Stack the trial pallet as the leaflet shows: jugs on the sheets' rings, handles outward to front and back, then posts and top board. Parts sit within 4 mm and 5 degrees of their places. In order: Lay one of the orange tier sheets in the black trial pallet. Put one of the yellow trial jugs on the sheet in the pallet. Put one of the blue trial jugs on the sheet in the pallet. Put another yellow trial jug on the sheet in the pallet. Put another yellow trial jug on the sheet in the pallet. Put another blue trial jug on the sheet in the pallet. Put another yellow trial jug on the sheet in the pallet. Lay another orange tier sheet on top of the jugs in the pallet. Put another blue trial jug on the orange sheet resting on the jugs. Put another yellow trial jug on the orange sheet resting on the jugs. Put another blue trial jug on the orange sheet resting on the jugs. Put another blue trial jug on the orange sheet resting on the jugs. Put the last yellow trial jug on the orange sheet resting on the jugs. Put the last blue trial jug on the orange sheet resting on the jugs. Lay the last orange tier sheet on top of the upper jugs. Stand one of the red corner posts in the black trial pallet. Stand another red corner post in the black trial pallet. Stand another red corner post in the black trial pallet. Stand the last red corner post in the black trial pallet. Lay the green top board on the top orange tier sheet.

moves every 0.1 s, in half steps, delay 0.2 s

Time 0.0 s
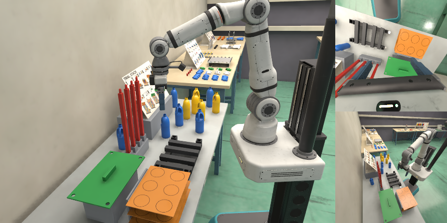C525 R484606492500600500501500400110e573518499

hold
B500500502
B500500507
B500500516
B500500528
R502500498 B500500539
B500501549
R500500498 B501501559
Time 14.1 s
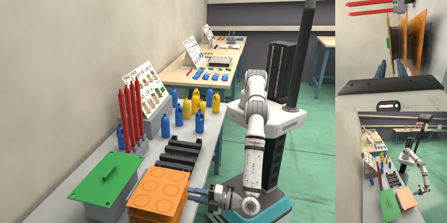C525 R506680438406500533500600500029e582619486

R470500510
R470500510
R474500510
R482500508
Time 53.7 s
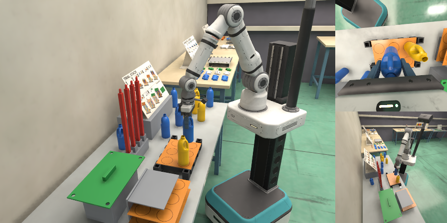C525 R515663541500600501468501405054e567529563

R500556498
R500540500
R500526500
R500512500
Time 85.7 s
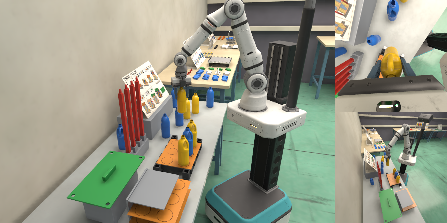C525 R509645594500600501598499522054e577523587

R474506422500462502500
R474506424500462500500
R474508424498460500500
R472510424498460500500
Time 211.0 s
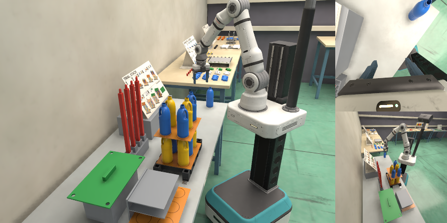C525 R548647667500600499597500523080e589524614

R546538588502520498500
R544536588502522500500
R544536590502522500500
R544536590500520500500
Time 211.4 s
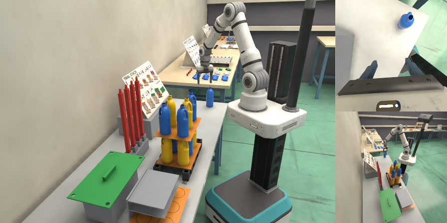C525 R558655686500600499600500508080e588531628

R540538584500520500500
R536540576502518498500
R530538562502514498500
R524534550
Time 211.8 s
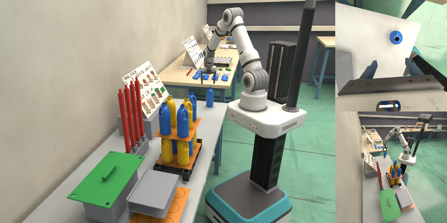C525 R568664706499600499600501491080e591542645

R516524536
R510516522
R502506510
hold
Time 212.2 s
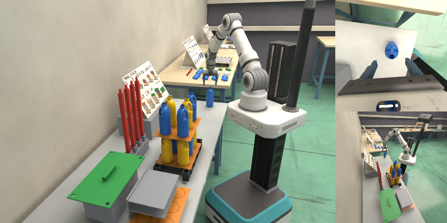C525 R572670715500600499599500487080e592547651

hold
R500500500500502500500
R500500500
hold
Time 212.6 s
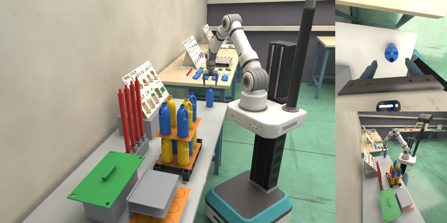C525 R572671716500600500599500487080e592548652

hold
R500506500
R500514500500502500500
R500526500500504500500
R502534500500506500500
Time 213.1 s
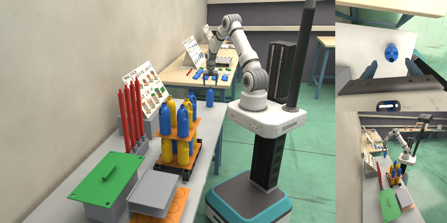C525 R572671716500600499599500486080e592548653

R502544500500508500500
R502552500500510500500
R500556500500510500500
R498556502502508500500
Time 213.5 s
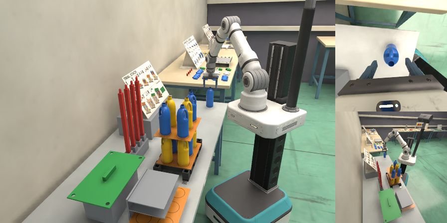C525 R573678716500600499598500482080e591552656

R500548502502506500500
R500540500
R500526498
R500518498
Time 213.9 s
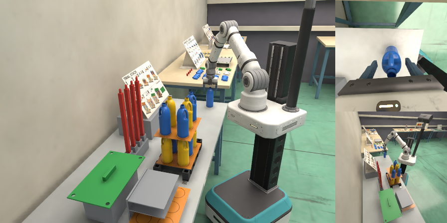C525 R572689716500600500597500476080e589558661

R500508498
hold
hold
R500500500500500500496
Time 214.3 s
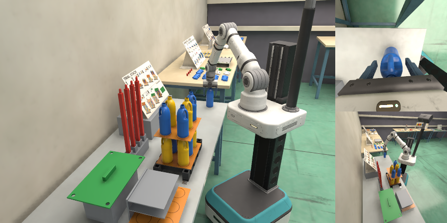C525 R573693716500600500597500476080e589561662

hold
hold
R500498500500500500496
hold
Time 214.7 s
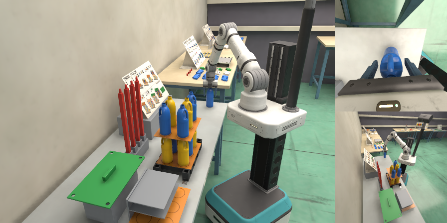C525 R573694716500600500597500476076e589561662

R500500500500500500496
hold
R500500500500500500496
hold
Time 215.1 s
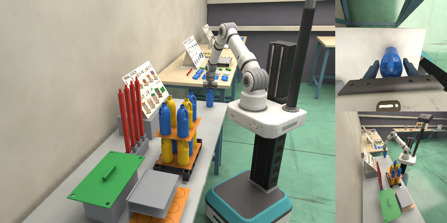C525 R573694716500600500597500476068e589561662

R500500500500500500496
hold
R500500500500500500496
hold
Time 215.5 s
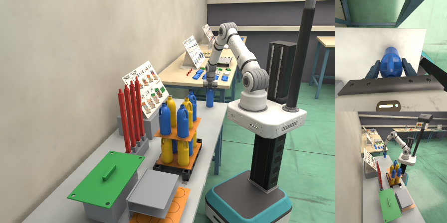C525 R573694716500600500597500476060e589561662

R500498500500500500496
hold
R500500500500500500496
hold
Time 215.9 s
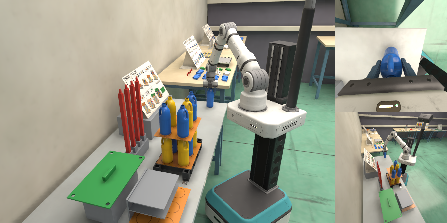C525 R573693716500600500597500476056e589561662

R500500500500500500496
hold
R500498500500500500506
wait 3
R500490500
R500478500
R500462500
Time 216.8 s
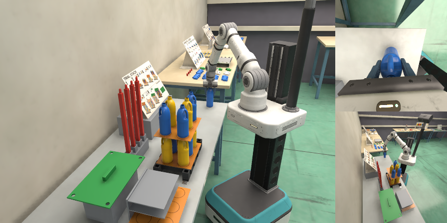C525 R573693716500600500597500476054e589561662

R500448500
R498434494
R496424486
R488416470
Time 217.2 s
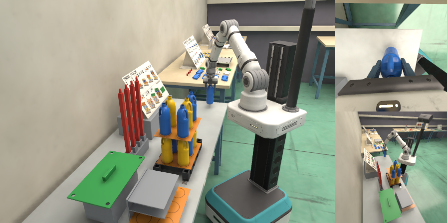C525 R573683716500600500597500476054e590554658

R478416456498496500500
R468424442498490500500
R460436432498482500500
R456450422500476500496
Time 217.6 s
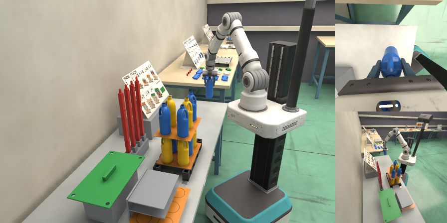C525 R569666708500600500598500479051e590542646

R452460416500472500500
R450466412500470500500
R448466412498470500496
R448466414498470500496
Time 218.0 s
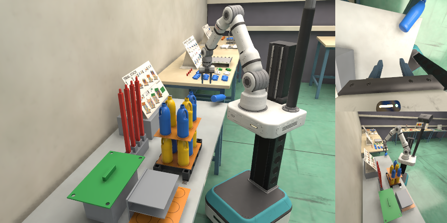C525 R560658693500600500600500495047e589535635

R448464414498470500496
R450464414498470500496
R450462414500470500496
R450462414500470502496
